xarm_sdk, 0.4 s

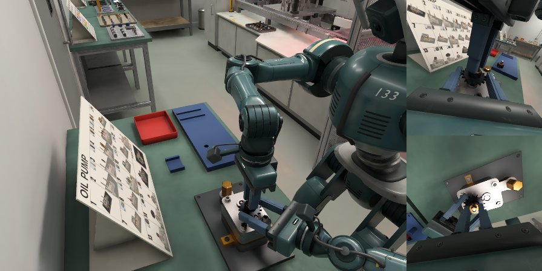R 469 76 144, 0 1 -100, -12 -99 -1, 19. L 467 81 117, 45 -88 -13, -89 -45 -1, 54. Base. Camera 725 447 631, -29 -76 -57, -93 37 -2
right.set_servo_cartesian([469.5, 76.0, 144.5, -179.2, 0.0, -6.9])
right.set_gripper_position(149)
left.set_servo_cartesian([466.9, 80.6, 116.6, -177.6, -82.3, -65.4])
left.set_gripper_position(417)
base.move(0.0, 0.0, 0.0)

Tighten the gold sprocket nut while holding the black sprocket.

right.set_servo_cartesian([469.7, 75.9, 144.0, -179.6, -0.2, 39.5])
left.set_servo_cartesian([466.8, 80.7, 116.6, -177.8, -82.3, -65.2])
left.set_gripper_position(347)
base.move(0.1, 0.0, 0.0)
